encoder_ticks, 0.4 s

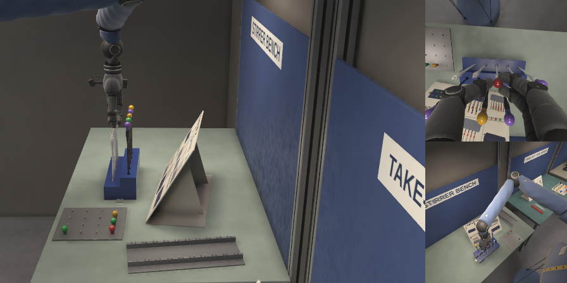R joints 101 13 -112 107 -69 4 110, 660 69 244, 0 0 -100, 29 96 0, 9, tips 0 -17 176, 15 13 177, -15 16 177. Torso joints 912. Base. Camera 268 -1819 866, 36 87 -34, 93 -37 3
3195,2196,775,3268,1268,2096,3302,9,0,-17,176,15,13,177,-15,16,177,912,0,0,2048

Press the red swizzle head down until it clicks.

3221,2213,794,3295,1251,2118,3317,19,0,-21,176,15,20,177,-15,21,178,912,0,0,2048
